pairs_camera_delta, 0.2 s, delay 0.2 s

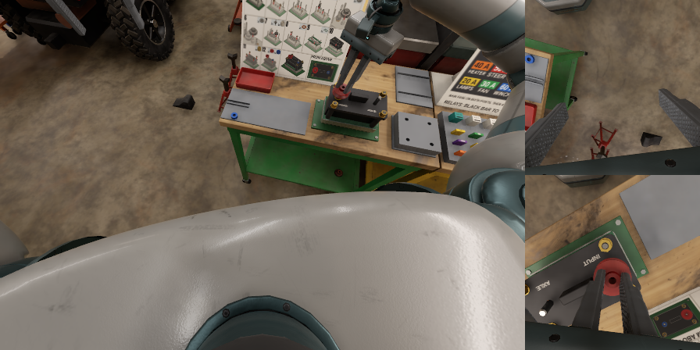R 259 -282 555, -1 35 94, -63 -73 27, 21. L -369 -363 421, 0 36 93, -98 16 -6, 128. Head -10 69. Camera 558, 0 -36 -93

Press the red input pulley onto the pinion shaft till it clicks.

R: position x=+0 y=+1 z=+2 grip=-20 | L: position x=+0 y=+0 z=+0 rotation rx=+0.1 ry=+0.0 rz=+0.0
